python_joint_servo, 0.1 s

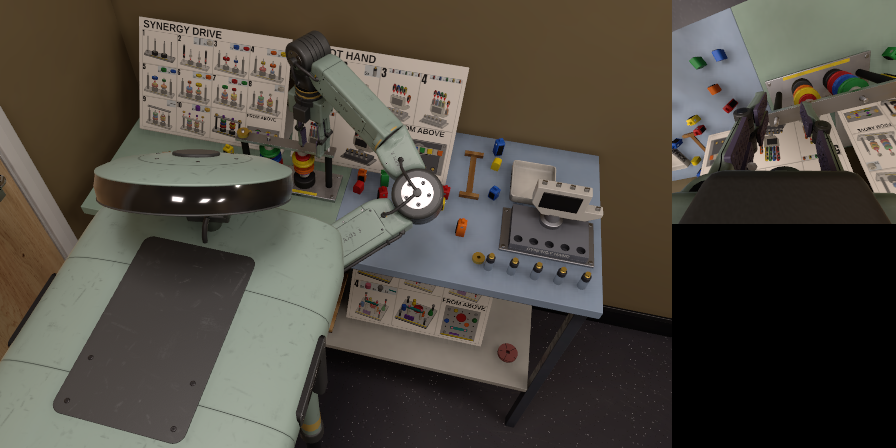R joints 59 109 -64 108 -63 107 73, 638 -4 200, 1 0 -100, 28 96 0, 42. Torso joints 574. Base. Camera -315 -307 1175, 59 15 -79, 25 -97 0
arm.servo_j([1.032, 1.903, -1.117, 1.878, -1.102, 1.868, 1.275])
arm.gripper.move(0.042)
torso.move(0.574)
base.move(0.000, 0.000, 0.000)

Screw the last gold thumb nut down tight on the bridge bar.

arm.servo_j([1.158, 1.887, -1.119, 1.914, -1.105, 1.856, 1.012])
torso.move(0.576)
